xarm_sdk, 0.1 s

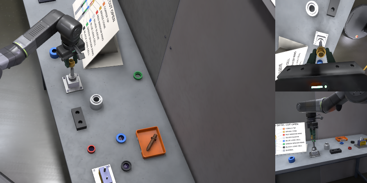R 573 384 169, -1 0 -100, -88 -47 1, 30. Camera 510 -647 1582, 19 51 -84, 98 -18 12
arm.set_servo_cartesian([573.0, 383.9, 169.3, 179.7, 0.1, -61.8])
arm.set_gripper_position(235)

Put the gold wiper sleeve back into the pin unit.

arm.set_servo_cartesian([574.7, 380.5, 158.2, 179.7, 0.0, -61.9])
arm.set_gripper_position(1)
